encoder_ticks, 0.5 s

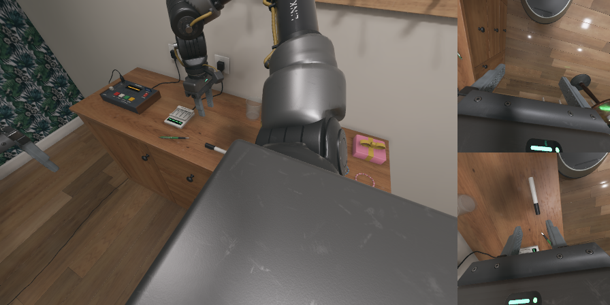R joints -31 126 14 112 -63 24 130, 397 -509 202, -11 0 -99, 0 100 0, 48. L joints 147 -11 -132 96 -28 51 -155, 456 -34 341, 0 0 -100, 0 100 0, 110. Torso joints 721. Camera 85 -69 611, 28 -56 -78, -89 -45 0
1695,3483,2203,3319,1330,2326,3525,48,3726,1921,550,3138,1734,2625,283,110,721

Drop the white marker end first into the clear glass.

1423,3501,2243,3261,1459,2238,3557,48,3726,1921,550,3139,1734,2625,284,110,721
